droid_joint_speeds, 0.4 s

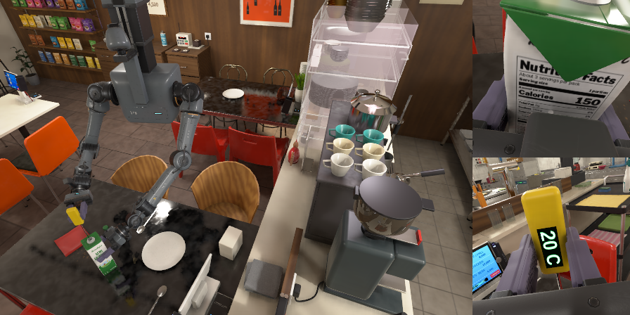R joints 17 22 -26 101 -4 -15 -152, 664 -109 376, 90 43 0, 43 -90 1, 33. L joints 36 -4 -55 39 3 8 30, 676 -112 129, 75 -61 -26, -63 -78 0, 72. Torso joints 515. Base. Camera 1261 613 1212, -77 -10 -63, -10 99 -3

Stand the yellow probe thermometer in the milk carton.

[-0.03, -0.01, -0.02, -0.05, 0.05, 0.08, -0.04, 0.71, 0.00, 0.00, 0.00, 0.00, 0.00, 0.00, 0.00, 0.29, 0.000, 0.000, 0.000, 0.000]
